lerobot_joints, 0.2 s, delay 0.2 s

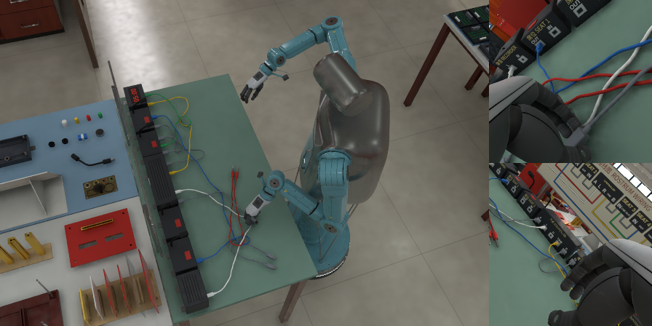R joints 50 82 -64 123 92 -25 -21, 423 -249 183, 19 23 -96, 62 73 29, 27, tips 16 26 124, 21 68 125, 4 68 125. L joints -13 6 -19 128 -38 -98 66, 308 255 18, -3 4 -100, -57 -82 -2, 22, tips 15 -29 124, 21 -66 125, 4 -65 125. Torso joints 347. Base. Camera 261 1133 1795, 6 -54 -84, -98 -18 4
{"right_j1.pos": 50.0, "right_j2.pos": 82.0, "right_j3.pos": -63.8, "right_j4.pos": 122.7, "right_j5.pos": 92.4, "right_j6.pos": -24.5, "right_j7.pos": -21.5, "right_grip.pos": 28, "right_thumb_x.pos": 15.7, "right_thumb_y.pos": 26.1, "right_thumb_z.pos": 124.2, "right_index_x.pos": 21.1, "right_index_y.pos": 68.2, "right_index_z.pos": 125.3, "right_middle_x.pos": 3.9, "right_middle_y.pos": 68.2, "right_middle_z.pos": 125.4, "left_j1.pos": -12.9, "left_j2.pos": 6.2, "left_j3.pos": -19.5, "left_j4.pos": 127.6, "left_j5.pos": -38.3, "left_j6.pos": -97.9, "left_j7.pos": 66.0, "left_grip.pos": 22, "left_thumb_x.pos": 15.0, "left_thumb_y.pos": -28.9, "left_thumb_z.pos": 124.0, "left_index_x.pos": 20.7, "left_index_y.pos": -65.6, "left_index_z.pos": 125.1, "left_middle_x.pos": 4.2, "left_middle_y.pos": -65.3, "left_middle_z.pos": 124.9, "t1.pos": 346.8, "forward.pos": 0.0, "left.pos": 0.0, "turn_left.pos": 0.0}

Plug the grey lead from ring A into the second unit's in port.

{"right_j1.pos": 49.9, "right_j2.pos": 82.0, "right_j3.pos": -63.8, "right_j4.pos": 122.6, "right_j5.pos": 92.4, "right_j6.pos": -24.5, "right_j7.pos": -21.5, "right_grip.pos": 28, "right_thumb_x.pos": 16.1, "right_thumb_y.pos": 26.1, "right_thumb_z.pos": 124.2, "right_index_x.pos": 21.7, "right_index_y.pos": 68.4, "right_index_z.pos": 125.1, "right_middle_x.pos": 3.9, "right_middle_y.pos": 68.3, "right_middle_z.pos": 125.5, "left_j1.pos": -13.4, "left_j2.pos": 6.1, "left_j3.pos": -20.0, "left_j4.pos": 127.2, "left_j5.pos": -38.7, "left_j6.pos": -97.4, "left_j7.pos": 66.7, "left_grip.pos": 23, "left_thumb_x.pos": 15.1, "left_thumb_y.pos": -28.5, "left_thumb_z.pos": 124.0, "left_index_x.pos": 21.7, "left_index_y.pos": -65.2, "left_index_z.pos": 125.3, "left_middle_x.pos": 4.2, "left_middle_y.pos": -65.3, "left_middle_z.pos": 124.9, "t1.pos": 347.0, "forward.pos": 0.2, "left.pos": 0.0, "turn_left.pos": 0.0}
